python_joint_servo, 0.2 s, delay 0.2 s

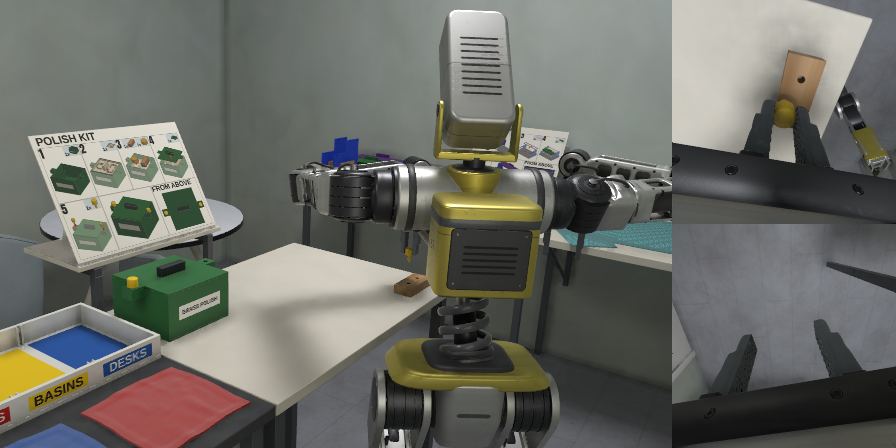R joints 120 84 -111 141 -81 93 -98, 271 -287 163, 0 0 -100, 42 91 0, 60. L joints 80 21 -81 94 -99 96 36, 439 42 104, 0 0 -100, -59 -81 0, 21. Torso joints 428. Base. Camera -1132 303 610, 96 -4 -27, -3 -100 4
right.servo_j([2.095, 1.469, -1.931, 2.459, -1.411, 1.629, -1.718])
right.gripper.move(0.060)
left.servo_j([1.396, 0.360, -1.412, 1.642, -1.731, 1.677, 0.628])
left.gripper.move(0.021)
torso.move(0.428)
base.move(0.000, 0.000, 0.000)

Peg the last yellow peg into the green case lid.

left.servo_j([1.419, 0.523, -1.371, 1.773, -1.677, 1.719, 0.596])
left.gripper.move(0.010)
